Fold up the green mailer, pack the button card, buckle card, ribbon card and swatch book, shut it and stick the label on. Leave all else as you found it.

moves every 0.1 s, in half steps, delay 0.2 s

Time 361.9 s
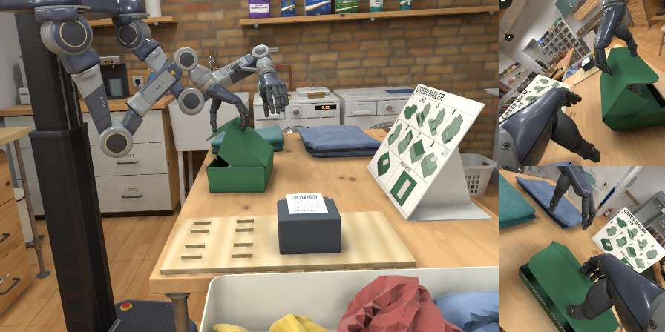C516 R481565579500600500598500520069t516504624i521589625m504587625r488582622l473585609e400565557 L515562615504597476484525596096t515512623i521394624m504394625r487393622l472395602e445553639

L514530404516522499500
R498504500 L512534404516520499500
R498504500 L506550417516514499500
L501570433516510497500
L495584454512506498500
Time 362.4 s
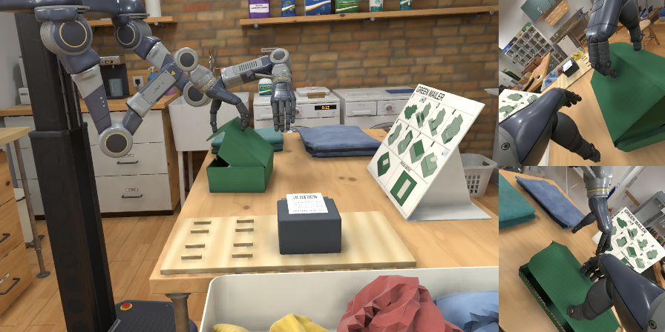C516 R481565579500600500598500520070t516503624i521589625m504587625r488582622l473585609e400565557 L519571591498599489507511599096t515512623i521394624m504394625r487393622l472395602e453544632

R498502500 L491590473510500498500
R498504500 L485578487507498496500
L482554493
L487528496502500498500
hold
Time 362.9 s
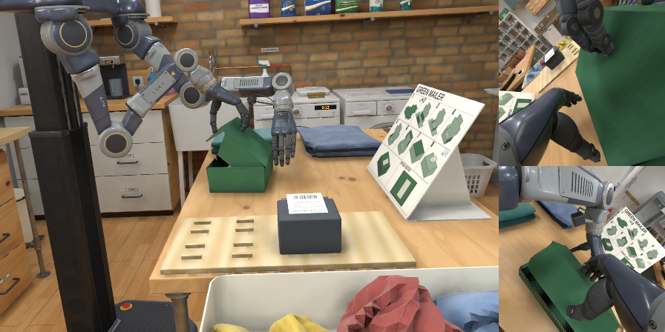C516 R481566579500600500598500520070t516503624i521589625m504587625r488582622l473585609e400565557 L517593582499600500510501599096t515512623i521394624m504394625r487393622l472395602e451545628

hold
hold
R496514501500502500500
R494526501500502498500
R496526501498500490500
R500522500497500484500
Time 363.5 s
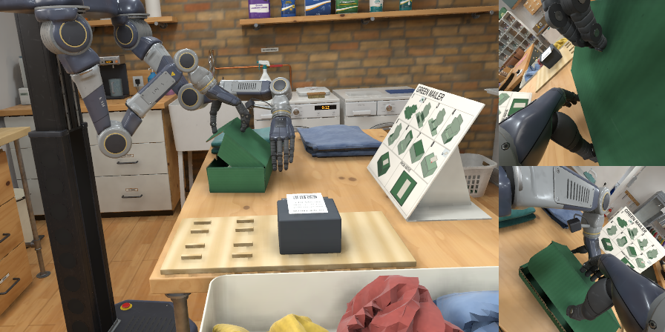C516 R481567579500600500598500519070t516503624i521589625m504587625r488582622l473585609e399565556 L517595582500600500510500599096t515512623i521394624m504394625r487393622l472395602e450546628

R504522499497500482500
R510522498497500484500
R514520497500500488500
R514520497498500492500
R512522498499500494500
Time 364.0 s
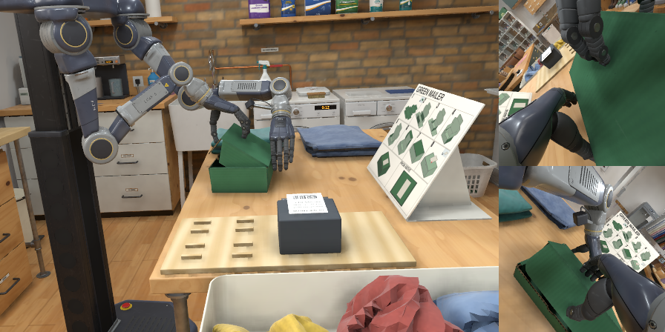C516 R482572579512599498598488519071t516502624i521589625m504587625r488582622l473585609e390567550 L516595582500600500510500599096t515512623i521394624m504394625r487393622l472395602e450546628

R508522498498500490500
R502520498497500486500
R494520499498500482500
R488520500498500478500
R484516503496500478500 L496500499i501499500
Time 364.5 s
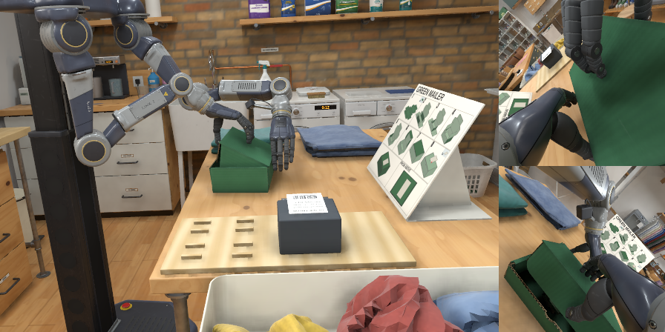C516 R485578579521598496596480519073t517500624i521589625m504587625r488582622l473585609e386568546 L517595582500600500510500599096t515512623i520394624m504394625r487393622l472395602e450546628

R488510502
Li502499500
Lt501500500
R500500500500500498500
hold
